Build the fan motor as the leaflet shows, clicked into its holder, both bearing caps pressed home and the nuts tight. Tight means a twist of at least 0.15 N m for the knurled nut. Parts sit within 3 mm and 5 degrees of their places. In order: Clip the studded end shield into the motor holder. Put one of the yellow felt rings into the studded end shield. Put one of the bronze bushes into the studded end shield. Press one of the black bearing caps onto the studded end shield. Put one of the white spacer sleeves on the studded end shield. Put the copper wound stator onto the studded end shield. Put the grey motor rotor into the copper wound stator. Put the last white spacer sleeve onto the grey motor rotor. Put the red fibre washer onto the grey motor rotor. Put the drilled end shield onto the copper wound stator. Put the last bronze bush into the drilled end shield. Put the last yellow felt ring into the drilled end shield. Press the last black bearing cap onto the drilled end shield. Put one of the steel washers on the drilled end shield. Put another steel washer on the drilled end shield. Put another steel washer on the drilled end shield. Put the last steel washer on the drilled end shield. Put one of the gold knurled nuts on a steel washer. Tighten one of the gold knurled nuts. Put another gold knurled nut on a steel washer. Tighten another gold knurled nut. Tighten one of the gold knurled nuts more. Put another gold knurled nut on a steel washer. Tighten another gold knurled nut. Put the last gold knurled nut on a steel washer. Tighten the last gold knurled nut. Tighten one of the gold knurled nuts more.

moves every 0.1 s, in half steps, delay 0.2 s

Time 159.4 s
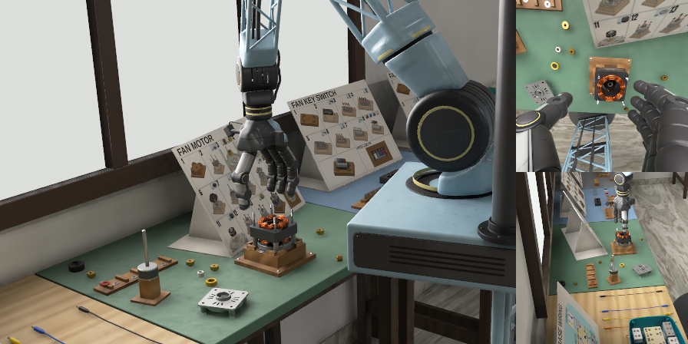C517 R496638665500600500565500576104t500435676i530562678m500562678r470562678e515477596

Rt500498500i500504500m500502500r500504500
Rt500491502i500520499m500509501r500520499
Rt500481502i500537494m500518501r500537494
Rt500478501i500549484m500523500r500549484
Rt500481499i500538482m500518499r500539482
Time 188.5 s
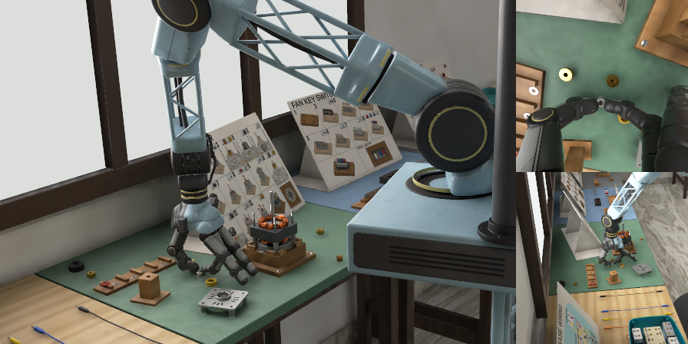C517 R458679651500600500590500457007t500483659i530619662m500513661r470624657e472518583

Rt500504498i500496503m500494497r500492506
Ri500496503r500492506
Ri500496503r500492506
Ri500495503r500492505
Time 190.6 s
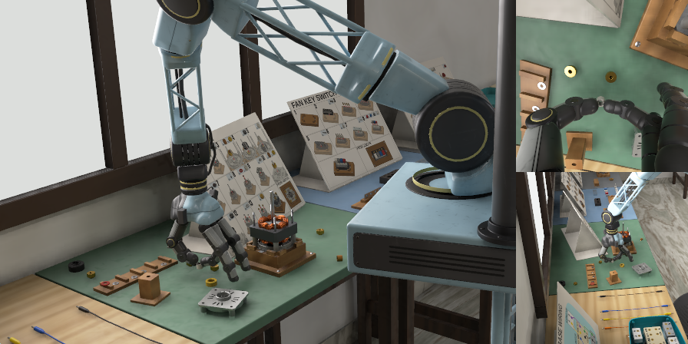C517 R458672651500600500590500457007t500482658i530601673m500512660r470601673e474512579

R506422504
R508416503
R511420506
R517422508500492500500
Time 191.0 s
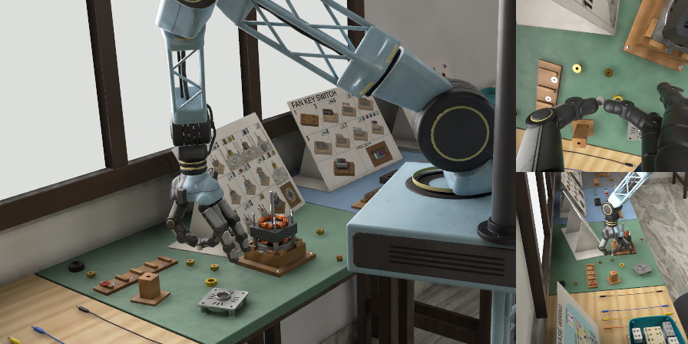C517 R459658651499600500590501457007t500482658i530601673m500512660r470601673e480503574

R522422510500482500500
R529426511499476498500
R534432513499474498500
R541444517499474498500
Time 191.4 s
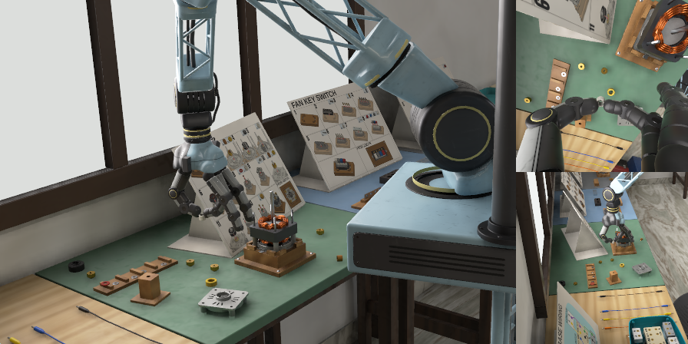C517 R463641653499600501594501465007t500482658i530601673m500512660r470601673e489492571

R549454522499476498500
R563468526499478498500
R572480529500480500500
R576492531500480500500
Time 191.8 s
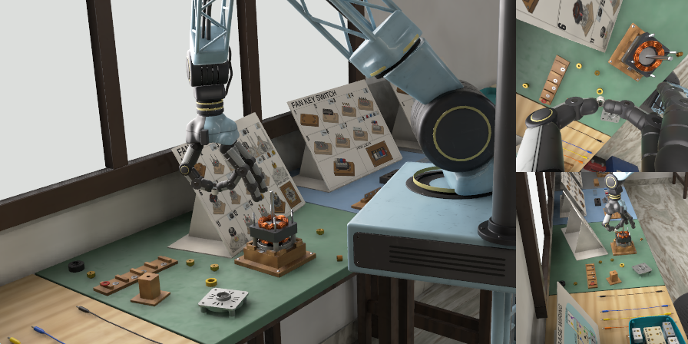C517 R473630657500600500599500484007t500482658i530601673m500512660r470601673e499483574

R578502531499482498500
R577506533499482498500
R577506533500484500500
R563502526500486500500
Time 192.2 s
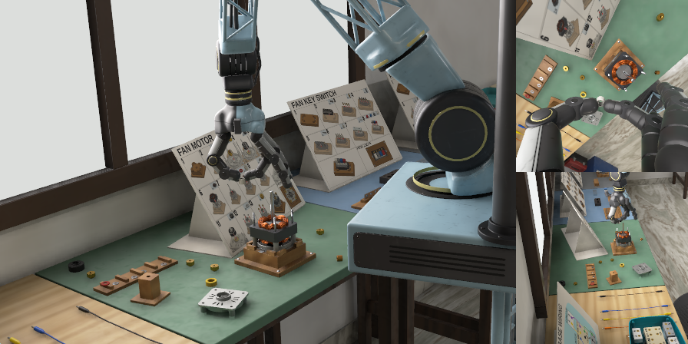C517 R489629663500600500600500498007t500482658i530601673m500512660r470601673e506479583

R545500517500490500500
R521500508
hold
R501500502
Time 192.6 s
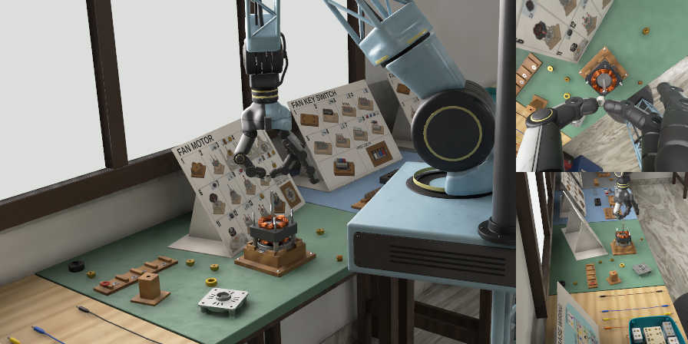C517 R501629668499600500600501508007t500482658i530601673m500512660r470601673e511477588

hold
R500500500
Rt500504497m500495498
hold
